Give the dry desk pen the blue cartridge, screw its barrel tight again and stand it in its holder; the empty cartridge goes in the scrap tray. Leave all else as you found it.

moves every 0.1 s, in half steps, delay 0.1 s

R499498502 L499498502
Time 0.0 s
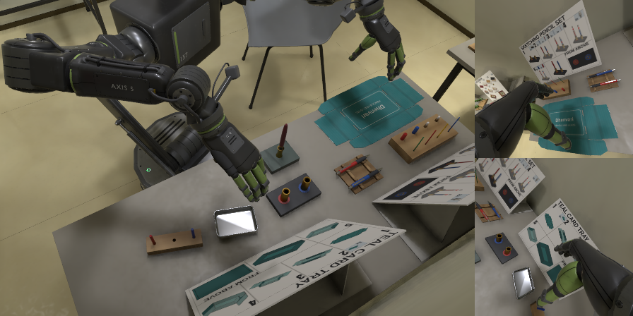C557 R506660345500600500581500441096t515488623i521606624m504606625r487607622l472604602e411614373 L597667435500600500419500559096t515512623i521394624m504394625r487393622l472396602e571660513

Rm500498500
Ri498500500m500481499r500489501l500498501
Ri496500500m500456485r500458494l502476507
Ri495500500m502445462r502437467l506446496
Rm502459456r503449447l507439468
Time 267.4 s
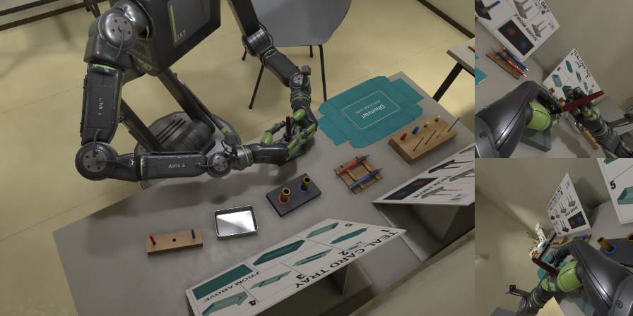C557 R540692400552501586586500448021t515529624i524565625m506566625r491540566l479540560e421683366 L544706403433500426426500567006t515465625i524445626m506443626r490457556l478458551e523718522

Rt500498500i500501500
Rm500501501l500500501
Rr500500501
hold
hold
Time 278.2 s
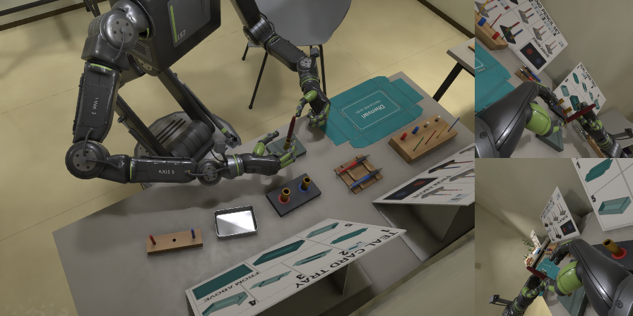C557 R537695392559500580580499441036t515521624i524572625m507572625r490540566l479539560e415684367 L557703419440500420420500560030t515476624i524430626m506431625r490460566l479461559e525716535

Rt551543480i502552487m499544500r497517542l498503522
Rt542558464i502557475m498562488r494565551l489534543
Rt507562455i501541475m498560474r493596522l484572531
Rt489544466r495587488l483574505
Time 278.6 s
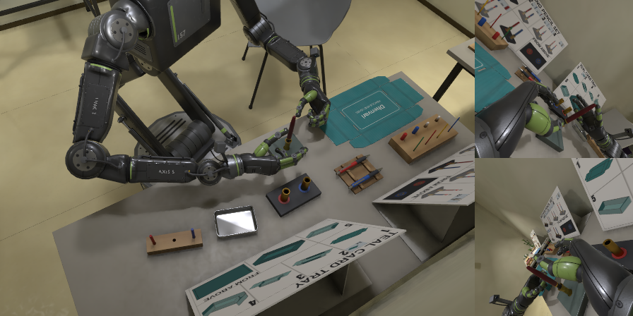C557 R537695392559500581581500441044t567560607i526623615m506615626r487558610l478543585e415684367 L557703419440500420420500560030t515476624i524430626m506431625r490460566l479461559e525716535

Rt492519484m499511491r499540483
Rt496506494i500495504m500498502r500510492l498516489
Rt500499501i498475514m500482512r501493505l500505495
Rt502497503i497453512m500460513r502473512l502490505
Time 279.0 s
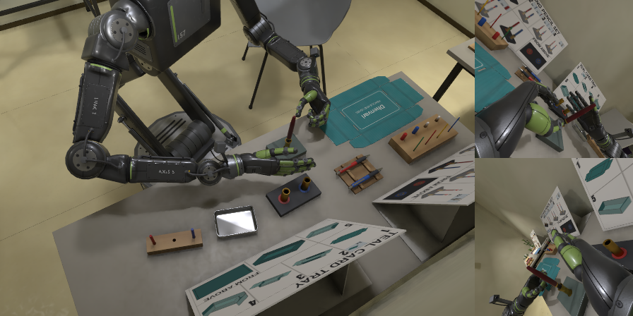C557 R537695392559500581581499441028t561601575i526641600m504648607r483640603l461617591e415684367 L557703419440500420420500560030t515476624i524430626m506431625r490460566l479461559e525716535

Rt504495505i497451501m500450506r503453508l505469509
Rt504495503i499465492m500456494r503451497l505463504
Rt502498501r502469493l504467495
Rt501498501i500495497l502480493
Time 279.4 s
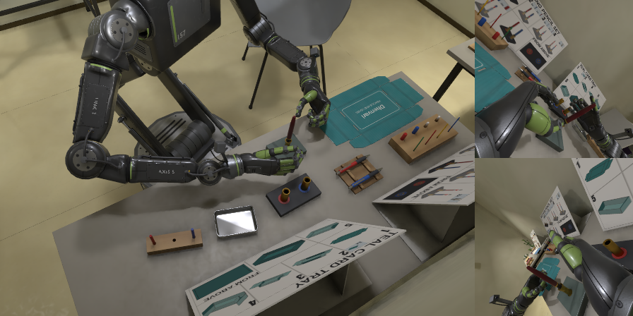C557 R537695392559500581581500441000t564597579i523585608m505595617r486593612l466589598e415684367 L557703419440500420420500560030t515476624i524430626m506431625r490460566l479461559e525716535

Rm500497498r500495498
Ri499490495m500488494r500487493l502488494
Ri499487493m500485492r501485491l502488493
Ri500487493m500486492r501487492l502490493
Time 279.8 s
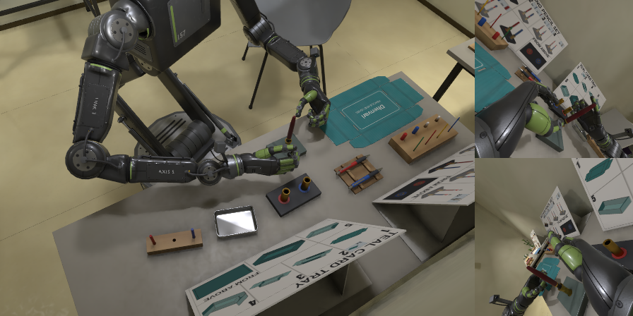C557 R537695392559500581581499441000t564595580i523578604m505582610r487576605l468567590e415684367 L557703419440500420420500560030t515476624i524430626m506431625r490460566l479461559e525716535

Ri500489491m500488491r501489491l501491492
Ri500491491m500490490r500490490l501493492
Ri500492490m500491489r500491490l500493491
Ri500494490m500492489r500493489l500495491
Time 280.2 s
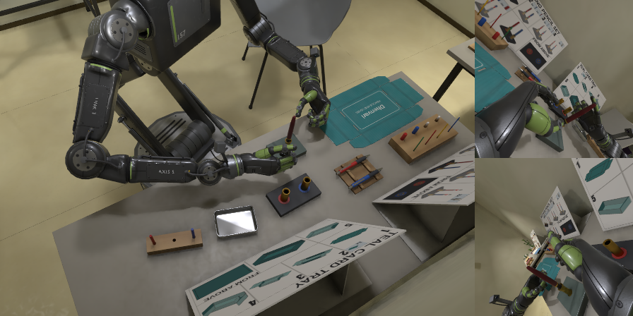C557 R537695392559500581581499441000t564595580i523562592m505564598r488559593l471554579e415684367 L557703419440500420420500560030t515476624i524430626m506431625r490460566l479461559e525716535

Ri500494490m500493489r500494489l501496491
Ri500494489m501493488r500494489l500496491
Ri500494489m500494488r500494488l500496491
Ri500495489m500494488r500495488l500496491
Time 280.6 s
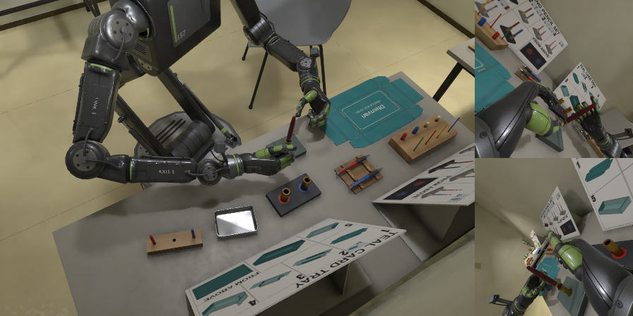C557 R537695392559500581581499441000t564595580i522554579m505554583r488551578l471548568e415684367 L557703419440500420420500560030t515476624i524430626m506431625r490460566l479461559e525716535

Ri500500501m500500501r500500501l500500501
Rt499501500i500500501m500500501r500500501l500500501
Rt498501500i500500501m500500501r500500501l500500501
Rt496502499i500500499m500500499r500501500l500501500
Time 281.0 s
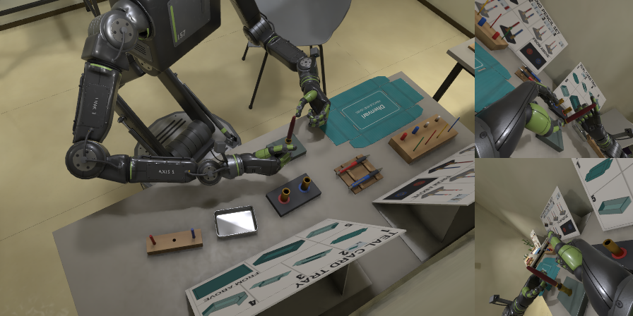C557 R537695392559500581581499441000t564595580i523550574m505551577r488547573l471545564e415684367 L557703419440500420420500560030t515476624i524430626m506431625r490460566l479461559e525716535

Rt496502499r500500499l500501500
Rt495502499i500500499m500500499l500501500
Rt495502499i500500499m500500499
Ri500500499r500500499
Rt497501499i500500499m500500499r500500499
Rt498501499i500500499r500500499
Rt498501500i500500499m500500499r500500499
Ri500500499m500500499r500500499
